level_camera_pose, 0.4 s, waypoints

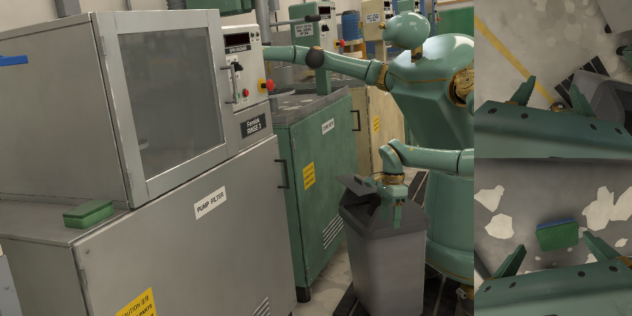R 33 252 2022, -2 99 16, -96 -6 28, 110. L 396 593 1370, -12 99 -1, -14 -1 99, 65. Camera 1117, -3 24 97, 99 14 0
R508563755498599516404494528110 L599648593488599499486499599065

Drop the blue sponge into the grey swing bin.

R505563759497598517405491531110
